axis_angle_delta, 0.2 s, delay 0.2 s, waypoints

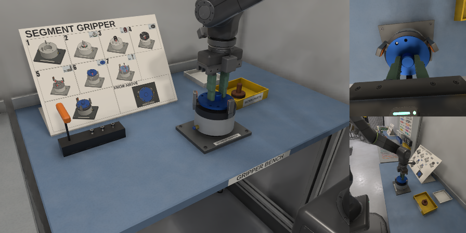R 472 107 124, 0 0 -100, -2 -100 0, 27. Base. Camera -38 579 459, 72 -48 -51, -55 -84 1

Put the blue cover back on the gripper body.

position: 0.0 0.0 -0.8; rotation: 0.17 -0.07 0.98 1.0; gripper: 0.0
base: 0.0 0.0 0.0
